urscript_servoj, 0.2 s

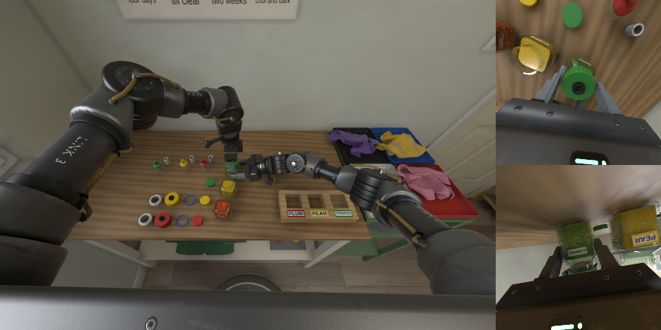R joints 54 15 -82 65 -24 15 46, 596 63 47, 17 88 -44, -98 19 0, 58. L joints 93 0 -123 66 -60 16 73, 598 74 97, 0 0 -100, 100 7 0, 64. Torso joints 791. Base. Camera 126 1 680, 62 1 -79, 2 -100 0
servoj([0.9505, 0.2701, -1.4306, 1.1284, -0.4123, 0.2605, 0.8029]) # right
rq_move(121) # right
servoj([1.6285, 0.0010, -2.1454, 1.1546, -1.0536, 0.2732, 1.2806]) # left
rq_move(107) # left
set_torso([0.791])
set_base([0.000, 0.000, 0.0000])

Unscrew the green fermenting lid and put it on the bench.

servoj([0.9498, 0.2700, -1.4307, 1.1280, -0.4110, 0.2613, 0.8015]) # right
rq_move(151) # right
servoj([1.6670, -0.0203, -2.2434, 1.1801, -0.9612, 0.3308, 0.8457]) # left
set_base([0.000, 0.000, 0.0001])
